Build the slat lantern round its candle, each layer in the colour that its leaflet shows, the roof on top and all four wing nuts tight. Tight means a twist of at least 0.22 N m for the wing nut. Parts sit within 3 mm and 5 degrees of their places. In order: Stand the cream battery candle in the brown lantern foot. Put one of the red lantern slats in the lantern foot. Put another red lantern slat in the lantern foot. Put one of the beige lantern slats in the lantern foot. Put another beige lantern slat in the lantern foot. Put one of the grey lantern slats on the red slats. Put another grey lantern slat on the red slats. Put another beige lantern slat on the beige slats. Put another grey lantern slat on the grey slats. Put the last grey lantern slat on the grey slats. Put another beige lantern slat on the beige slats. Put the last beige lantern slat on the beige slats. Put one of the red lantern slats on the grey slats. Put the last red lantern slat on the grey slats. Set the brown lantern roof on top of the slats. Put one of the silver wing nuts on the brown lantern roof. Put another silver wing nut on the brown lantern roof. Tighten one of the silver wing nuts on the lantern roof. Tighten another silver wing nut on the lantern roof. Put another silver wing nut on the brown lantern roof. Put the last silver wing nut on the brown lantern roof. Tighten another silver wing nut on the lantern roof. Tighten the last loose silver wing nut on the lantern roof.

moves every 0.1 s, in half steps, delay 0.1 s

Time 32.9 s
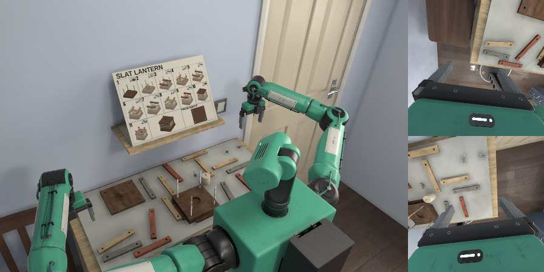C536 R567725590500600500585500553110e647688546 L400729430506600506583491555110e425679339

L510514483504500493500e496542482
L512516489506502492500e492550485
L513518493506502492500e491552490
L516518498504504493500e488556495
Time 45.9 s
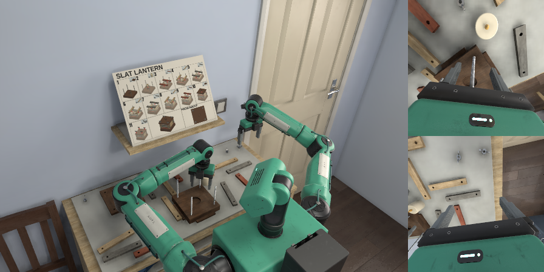C536 R567750590500600500585500553110e644729550 L506771526500600501597500477070e437726464

L494490493e497492497
L495484497
L497482497
hold
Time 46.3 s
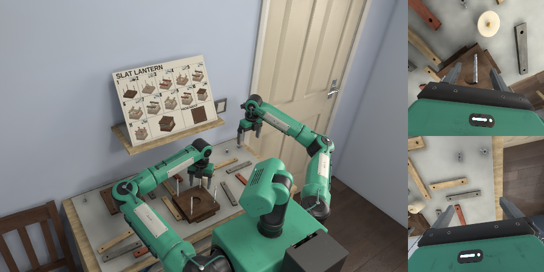C536 R567749590500600500585500553110e644728550 L505769525500600500597500478070e437725463

hold
hold
L500498498
L500498500
L504498507502500501500
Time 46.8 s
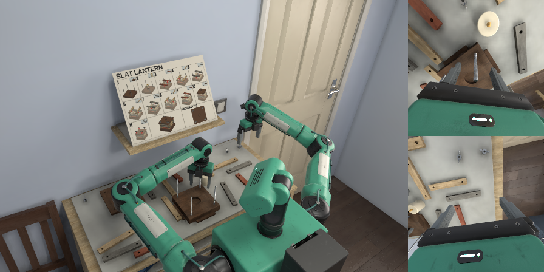C536 R567749590500600500585500553110e644728550 L505768525500600499597500478070e437724463

L507500519507500504500
L513500538510500506500
L517498554512500507500
L518498557514500509500
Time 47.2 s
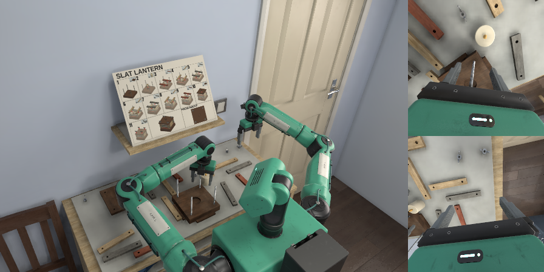C536 R567749590500600500585500553110e644728550 L507768532497600505597504478070e440723466

L515500548512500507500
L510510526
L504522509497500497500
L501536496490500492500
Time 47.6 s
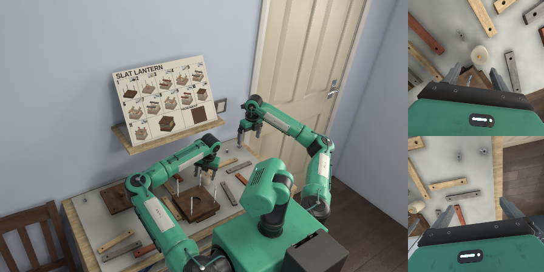C536 R567750590500600500585500553110e644728550 L510770541493599510597509478070e447723471

L502542489487500491500
L502536489488500493500e503524505
L500524492490500494500
L501510494
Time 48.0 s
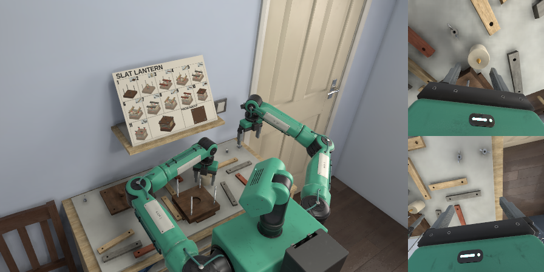C536 R567750590500600500585500553110e644728550 L511778540498600502597502478070e447728472

L499502496
hold
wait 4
L497498497
hold
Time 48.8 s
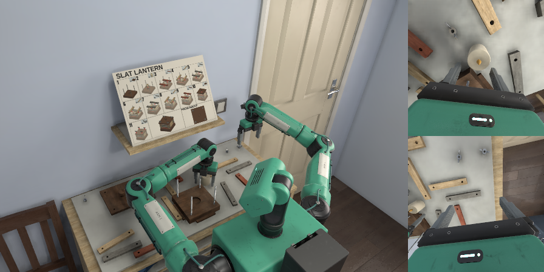C536 R567750590500600500585500553110e644728550 L511779539500600500597500478070e447730472

hold
hold
L501500504
L503502514500500500503
L506506523
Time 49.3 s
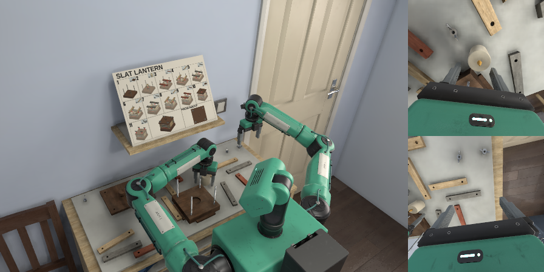C536 R567749590500600500585500553110e644728550 L511779540500600500597500477071e447730472

L507508529500500500493
L506504525
L504502516
L499500506
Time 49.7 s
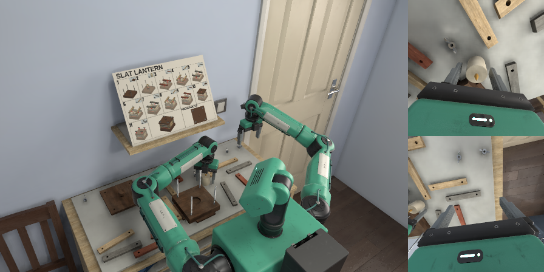C536 R567750590500600500585500553110e644728550 L512781546500600499597500478066e452731475

hold
hold
L500496498502500500460
L500496498502500500460
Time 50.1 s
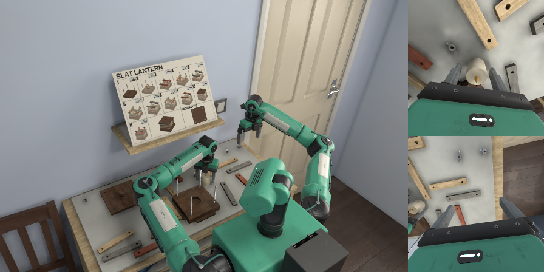C536 R567750590500600500585500553110e644728550 L512781547500600499597500478066e452731476

L499498496500500500460
L499498496500500500490
L501498498500500500490
L501498498500500500490
hold
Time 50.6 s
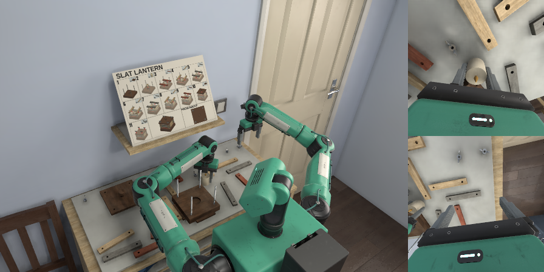C536 R567750590500600500585500553110e644728550 L512781547500600500597500478043e452731476

hold
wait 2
R484506494e492494502 L501490496500498500500
R467518489e484484504 L506482492500496500500
R445542486500498500500e471486509 L523480482499486504500
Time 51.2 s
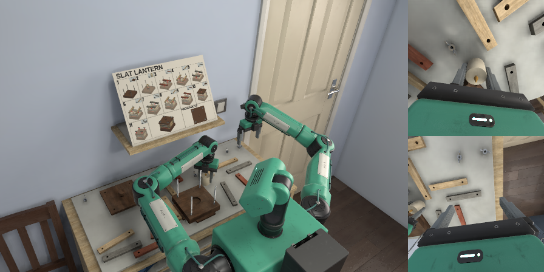C536 R566750590500600500585500553110e644728551 L512780547500600500598500478043e452731476

R429568486500496500494e458504514 L538480468498474509500
R422588484e452522515 L538464452498464511500
R422592484501498504476e446534517 L524450437500456508500
R420578482e440534516 L494450421502452501500
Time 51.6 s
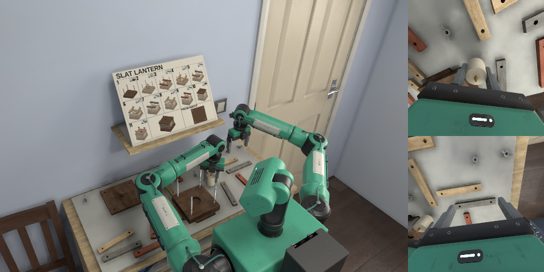C536 R551765587500600500584500555104e636728553 L519775541495600498600505496043e455726477

R417558481500498502480e437522513 L460462411503452495500
R410536476 L436478404502452491500e410496431
R405518471500496500483 L426490405502452491500e405504420
R406504469502496500500 L434502421502462493500e421510426
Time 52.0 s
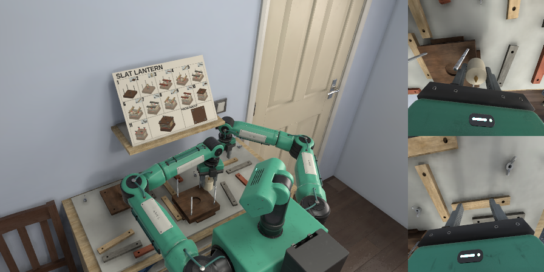C536 R533779583499600499583501556064e622733556 L512767523497600499594503533043e441721466

R410500468501498498500 L447514441499472496500e440514440
R410498468 L467520467498484499500
R410498466502498500500 L487522487
R408500466
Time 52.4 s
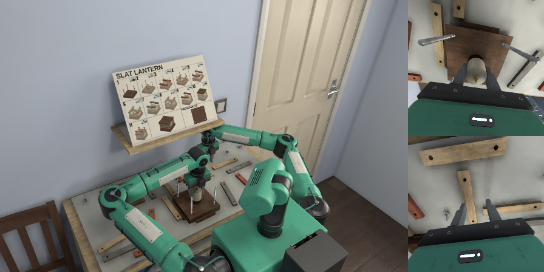C536 R512780577501600500582500558047e603732556 L501770510500600500585500552043e428723454

R403498465500498502503
R403496465 L500498498502500500500
R406492467500498502494
R413492469500496502500
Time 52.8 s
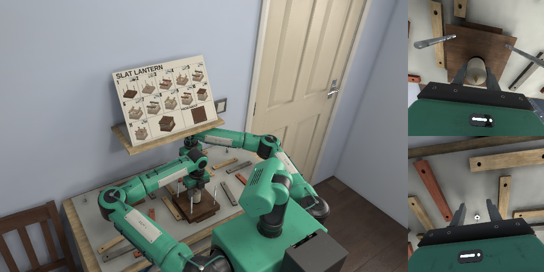C536 R491780570500600500581500559050e582732553 L500772510500600500585500553043e427725453

R422494473 L501498498
R440498479
R459500485
R482500492
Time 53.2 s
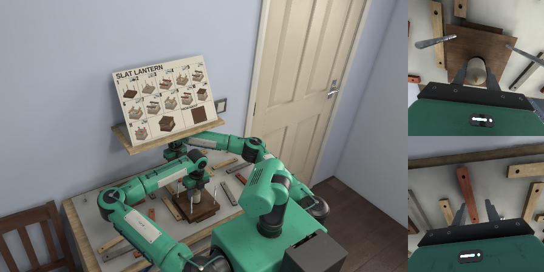C536 R473779564500600500580500560044e565731546 L500772510500600500585500553043e427725453

hold
R502498500
hold
hold
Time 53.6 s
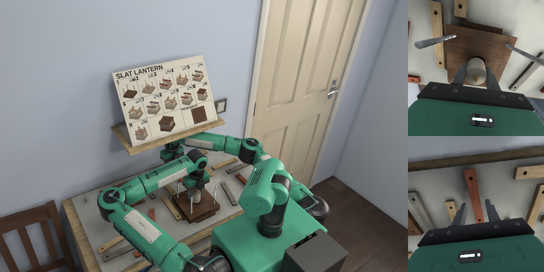C536 R471779564500600500580500560044e562731545 L500772510500600500585500553043e427725453

R501498498
hold
R503496497 L502498500
R503496495 L504498499
L504498499
hold
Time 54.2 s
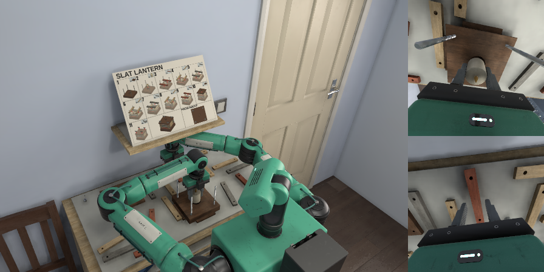C536 R471779563500600500580500560044e562731545 L500772510500600500585500553043e427725453

hold
L502504501500498500500
L502508501
L502508501
L502508500
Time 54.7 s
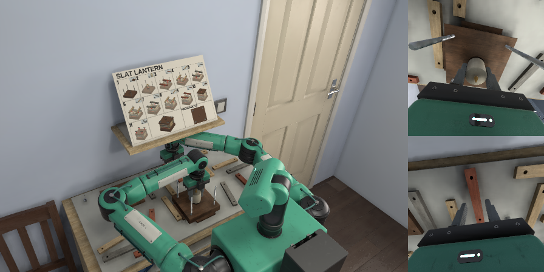C536 R471779563500600500580500560044e562731545 L501773510500600500584500554043e428725454

L501508498
L501508498
hold
hold
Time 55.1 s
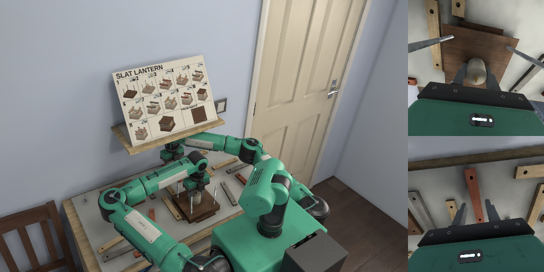C536 R471779563500600500580500560044e562731545 L501775510500600500585500553043e427726454

hold
R502510500 L501502498
R502520500500498500500 L501506498
R502526500
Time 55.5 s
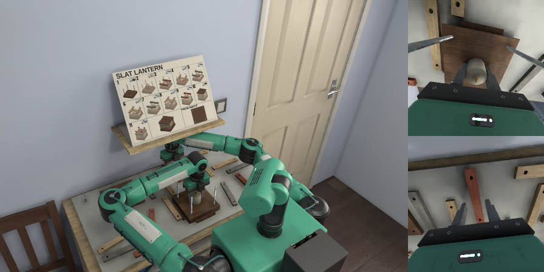C536 R471780563500600500580500560044e562731545 L501775510500600500585500553043e427727454

R504522499
R503514497
hold
hold
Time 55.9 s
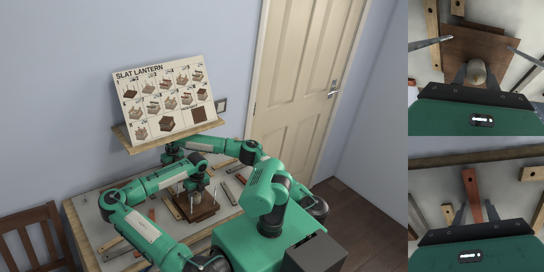C536 R471785563500600500579500561044e563734545 L501776510500600500585500553043e427727454

R501498498500500500460 L502500500500500500515
R502498500500500500460 L502500500500500500511
R502498500500500500460 L501500498
R501498498500500500477
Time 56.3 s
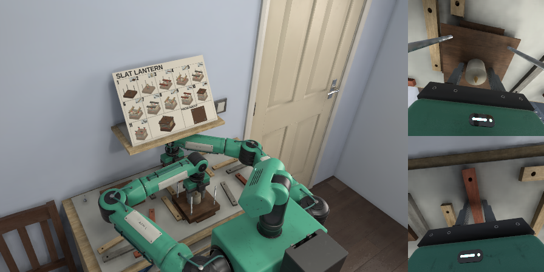C536 R471785563500600500579500561023e562734545 L501776510500600500584500553054e427727454

hold
hold
L501486498
R501496498 L500472498
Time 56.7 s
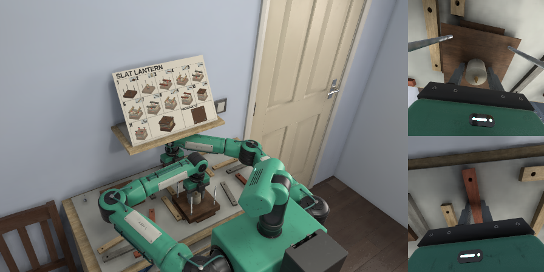C536 R471785563500600500579500561023e562734545 L501776510500600500585500553054e427727454

R501488498500502500500 L497454497500504500500
R504480493502508500500 L494438493500512500500
R507478480502524500500 L483438481502524500500
R512482464500544500500 L470452468502536500503
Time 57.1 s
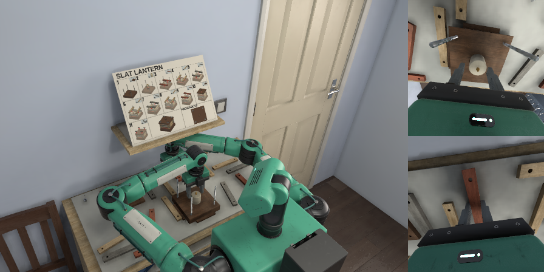C536 R471782562500600501582499557023e563733545 L499765509501600500588499548054e427723453

R513486450498564500500 L452472454500548500500
R515488443496578501500 L435490442498556500491e453510431
R514490439497584503500 L426510429498560500500
R513492435499586504500 L425524417499564502495
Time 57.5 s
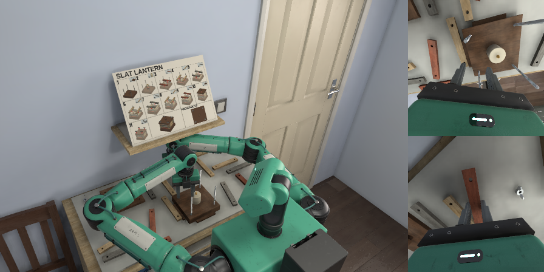C536 R474780551499600499600501509023e566732547 L487761498501600500599499511048e419722441

R519496432505586511500 L430530406499570502500
R525494432510584516500 L437530400500574500500
R530484437513578521500 L442530395500576500500
R533470447516570523500 L444530396499574502500e473526371
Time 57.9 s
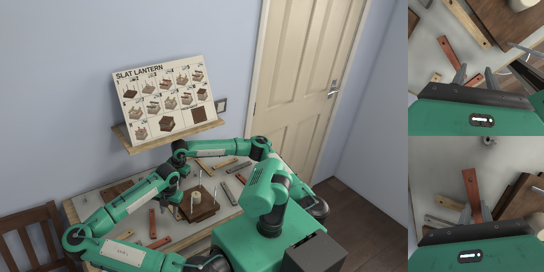C536 R478779537491599508584512447023e573731550 L471767477501600500591499458044e408730417

R532448463512556518500 L453530406499566502500
R531428482507542513500 L462530419498556500500
R528414495501530504500 L471528439498544500500
R529408499493518496500 L480524458500532500500
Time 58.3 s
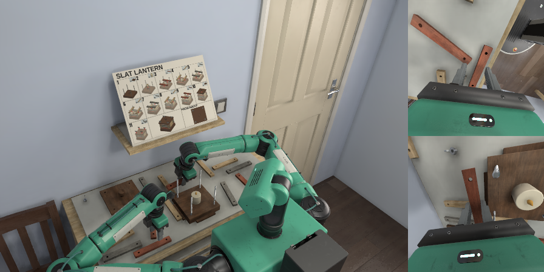C536 R484766530484596521556526422023e579724551 L461774458500600500562500421044e404736390

R532412488483510488500 L490522476500516500500
R535422473477504483500e497452488 L497518488498506500500
R529444468475500483500e499452488 L501510498
R524466470478498485500e502460489 L502502500500500502500
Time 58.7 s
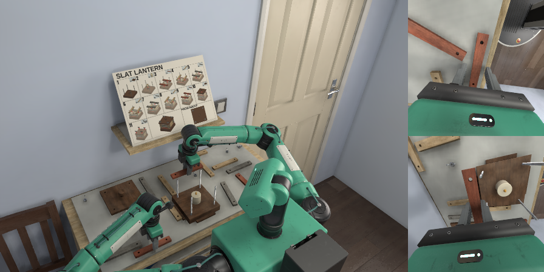C536 R491748526495599509552510416023e580714550 L459779453500600499552499415044e404738380

R516492480486498491500e501476494
R506508490e501490498
R503512497e502498500
hold
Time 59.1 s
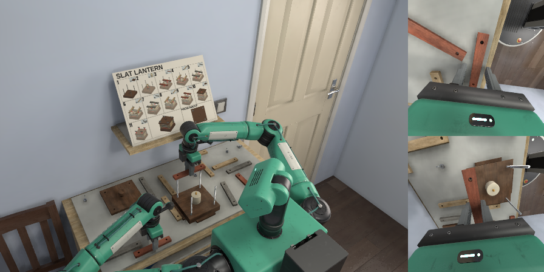C536 R493747523500600500554500416023e581708548 L459779453500600500552500415044e404738380

R502498500500500500500
hold
R504498499
hold
hold
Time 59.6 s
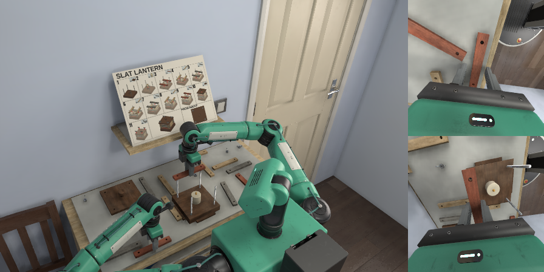C536 R493748523500600500554500416023e581708548 L459779453500600500552500415044e404738380

hold
hold
hold
R504498501
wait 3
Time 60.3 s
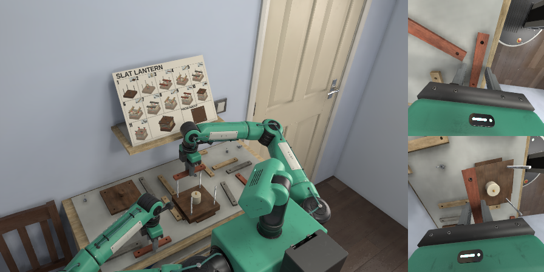C536 R493747523500600500554500416023e581708548 L459779453500600500552500415044e404738380

R502504500
R502510500
R502512500
R502510500
R501510498
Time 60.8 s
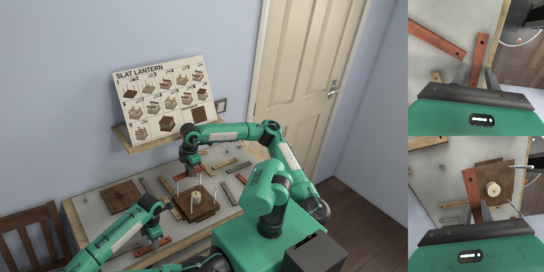C536 R493749523500600500554500416023e581709549 L459779453500600500552500415044e404738380

R501508498
hold
hold
hold
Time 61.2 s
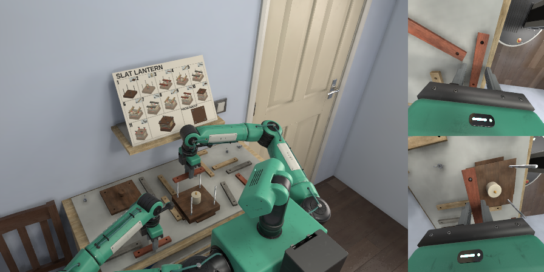C536 R492751523500600500554500416023e581710549 L459779453500600500552500415044e404738380

R502516500 L503508497
R502536500 L503516495
R502562500 L503520495
R503582497 L503520497500500500460
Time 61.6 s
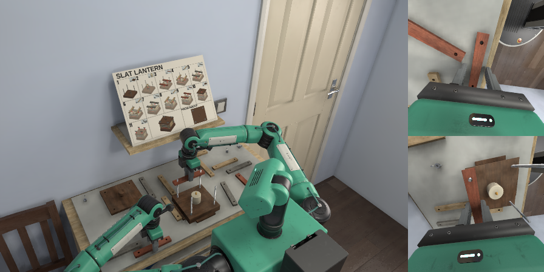C536 R492755523500600500554500416023e581712549 L459781453500600500552500415044e404739379

R503586497 L503512497500500500460
R505576497 L504502499500500500460
R504552499
R504530499 L502498500
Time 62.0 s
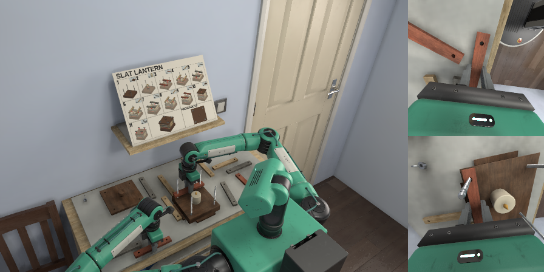C536 R493775523500600500554500416023e581721551 L459784453500600499552500415023e405740378

R504512499
R502502500500500500514
R502500500500500500510
hold
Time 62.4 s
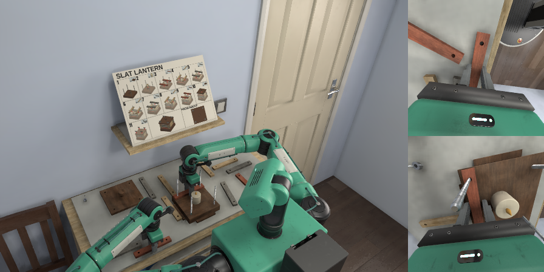C536 R493777523500600500554500416037e581723552 L459784452500600500552500415023e405740378

hold
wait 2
R502486501
R505470503502496500500
R513456503509482504500
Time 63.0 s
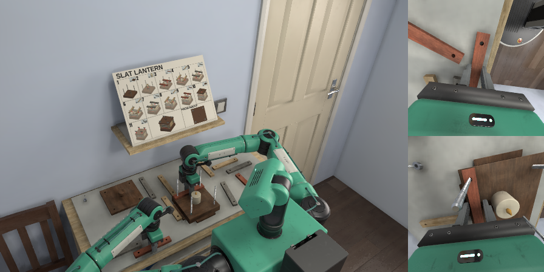C536 R493777523500600500554500416033e581723552 L459784452500600499552500415023e405740378

R528452504514466507505 L504494499
R553456498509450504500 L506480501
R578464490502438500506 L512462507
R593484494495434497500e582504515 L535444525
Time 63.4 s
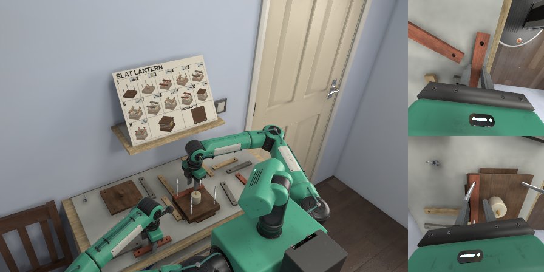C536 R497768523497600507568507427033e588718553 L459784452500600500552499415023e405740379

R599504509491434496510 L559430541
R588524541493438498500 L579426555e502458629
R569540572500442500500 L589426561e515448640
R538546592502448500500 L590426565e529436637
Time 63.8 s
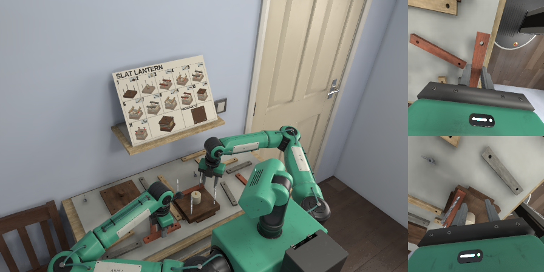C536 R518767526496600501596505474043e608722556 L470769461500600500552500415023e404733399

R509544597503452495500 L586430566e541422622
R483536594502456493500 L582436569e549428612
R468526588501462494504 L579444572e554446604
R461516585501466496500 L576452576e559460599
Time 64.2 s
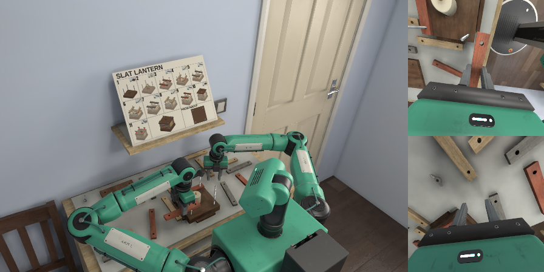C536 R521777547497600501599502512043e615729556 L489753476499600499552500415023e413717427

R459504588501466498497 L570458580502498500500e563468592
R465498585501464498500 L560474572e557478575
R473496576500464500500 L545488559
R486496555500470500500 L525506535
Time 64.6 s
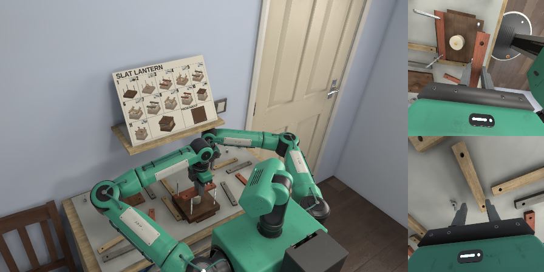C536 R513779567500600500593500538044e605730557 L505745493499600499553499415023e427709448

R495498532502478500500 L509518510
R499498513502488501500 L501514498
hold
hold
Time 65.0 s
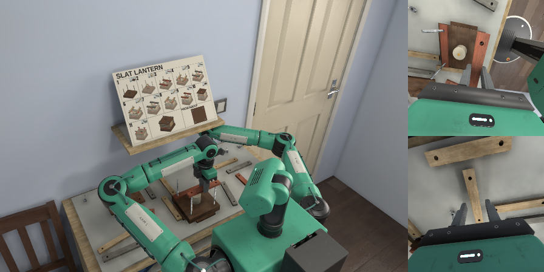C536 R512779575500600500585500553044e603730556 L508747498500600500553500415023e430710452

hold
R500498500
hold
L500498498
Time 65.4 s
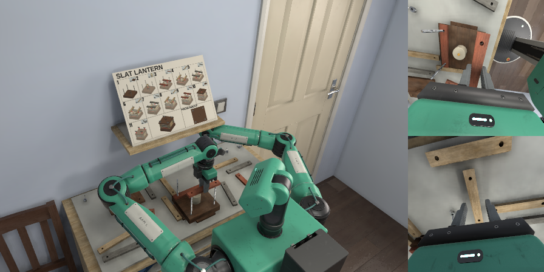C536 R512779576500600500585500553044e603730556 L508747498500600500553500415023e430710452

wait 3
R499498496 L499498496
hold
R499498496
hold
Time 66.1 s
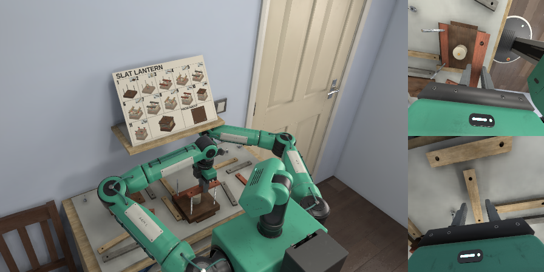C536 R511779576500600500585500553044e603730556 L508747498500600500553500415023e430710452

hold
L501504498
L501510496500498500500
L501512496
L501510498
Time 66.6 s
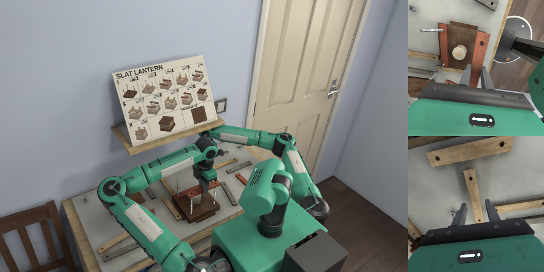C536 R511779575500600500585500553044e603730556 L508749498500600500553500415023e430710452

L501508498
L501506498
L501504498
L501500498
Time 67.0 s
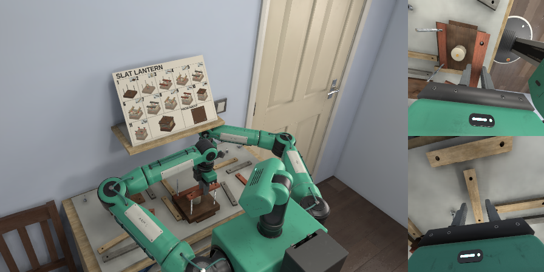C536 R511779575500600500585500553044e603730556 L508751498500600499554500416023e430712452

hold
hold
R501508496 L501514498
R501518496 L501536498
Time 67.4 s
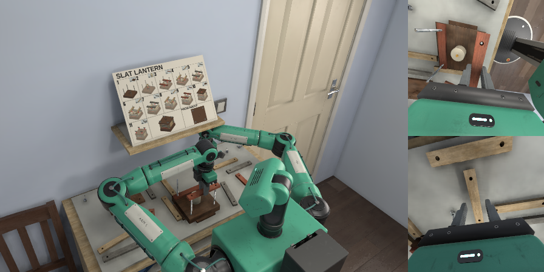C536 R511779575500600500585500553044e603730556 L509751498500600500554500416023e430712452

R501522498 L500562498
R501520498500500500460 L500580500
R501512496500500500460 L502582500e493544504
R501502496500500500460 L501574498e494536501
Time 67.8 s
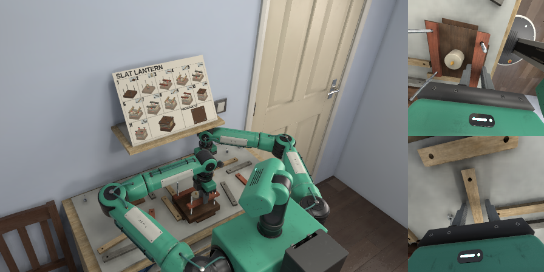C536 R512784575500600500585500553032e603733557 L509766498500600499554499416023e428719453

R501496498500500500477 L501554496
L501532496
L501514498
L500502498500500500514
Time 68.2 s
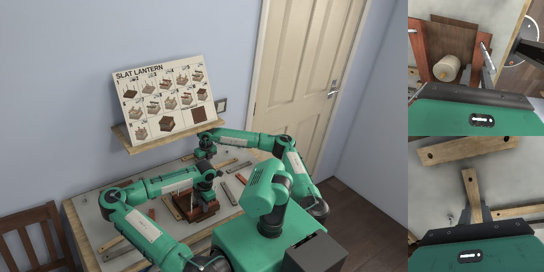C536 R512784575500600500585500553023e603733557 L509777498500600499554500416023e428725454

L500500498500500500510
hold
hold
hold
